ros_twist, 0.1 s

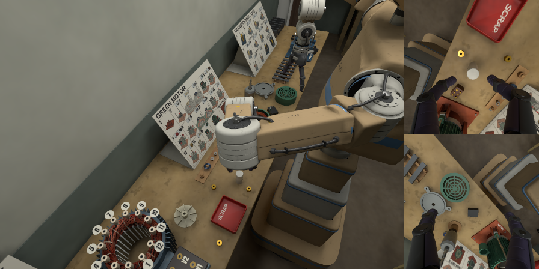R 255 -204 180, 0 -1 -100, -69 72 -1, 126, tips 0 -75 146, 0 74 147. L 303 295 96, -1 1 -100, 86 51 0, 60, tips 0 39 146, 0 -38 147. Base. Camera 145 753 862, 37 -54 -76, -88 -48 -9

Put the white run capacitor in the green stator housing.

right_twist: {linear: {x: 0.000, y: 0.000, z: 0.000}, angular: {x: 0.00, y: 0.00, z: 0.00}}
right_gripper: {position: 0.126}
right_thumb: {thumb_x: 0.000, thumb_y: 0.000, thumb_z: 0.000}
right_index: {index_x: 0.000, index_y: 0.000, index_z: 0.000}
left_twist: {linear: {x: 0.006, y: 0.001, z: -0.098}, angular: {x: 0.00, y: 0.00, z: 0.00}}
left_gripper: {position: 0.060}
left_thumb: {thumb_x: 0.000, thumb_y: 0.000, thumb_z: 0.000}
left_index: {index_x: 0.000, index_y: 0.000, index_z: 0.000}
cmd_vel: {linear: {x: 0.000, y: 0.000}, angular: {z: 0.00}}
